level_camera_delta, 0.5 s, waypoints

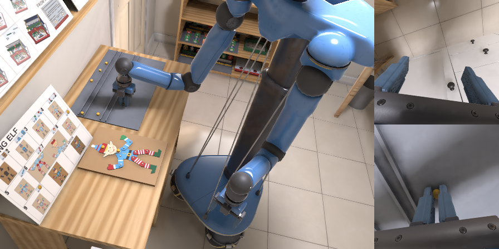R -158 1101 1108, 0 100 0, 96 0 -29, 13. L 291 1093 549, -2 100 -2, 77 0 -63, 94. Base. Camera 1120, 10 74 67, 99 -13 0

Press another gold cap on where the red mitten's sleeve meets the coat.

R500484500499500504487 L500500500 B500500500
